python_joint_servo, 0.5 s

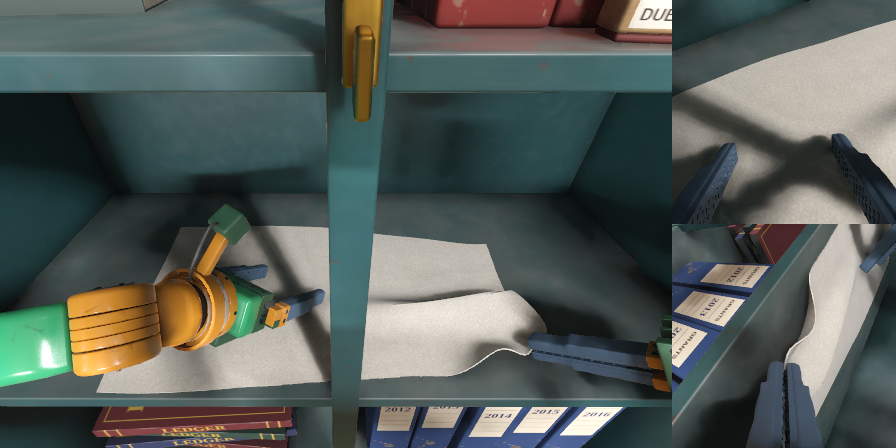R joints 126 110 -108 126 -63 61 -122, 345 -224 23, 56 59 -58, 40 42 82, 2. L joints 94 54 -87 132 -129 61 60, 442 64 16, 71 -38 -59, -48 -88 -1, 80. Torso joints 569. Head 0 38. Camera 138 -1 351, 79 0 -61, 0 -100 0
right.servo_j([2.194, 1.925, -1.888, 2.198, -1.108, 1.072, -2.121])
right.gripper.move(0.002)
left.servo_j([1.644, 0.936, -1.521, 2.300, -2.250, 1.064, 1.056])
left.gripper.move(0.080)
torso.move(0.569)
head.move(0.001, 0.658)

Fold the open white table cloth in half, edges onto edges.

right.servo_j([2.234, 1.930, -1.917, 2.229, -1.136, 1.073, -2.080])
right.gripper.move(0.000)
left.servo_j([1.680, 0.962, -1.564, 2.340, -2.275, 1.097, 1.115])
